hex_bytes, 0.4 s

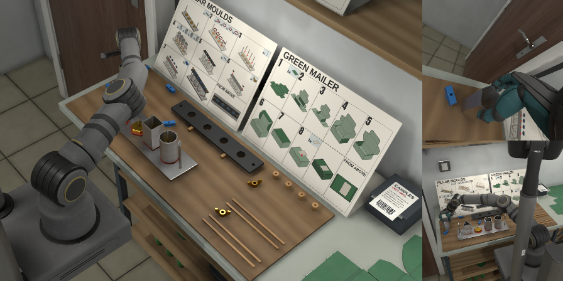R -256 1267 1584, 0 100 0, -13 0 99, 46, tips 13 10 105, 20 68 106, 5 68 105. Base. Camera 1349, 1 71 70, 100 -1 0

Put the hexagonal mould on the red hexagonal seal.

7FE7FF7928008008009E7800800800800800800800800800800800800
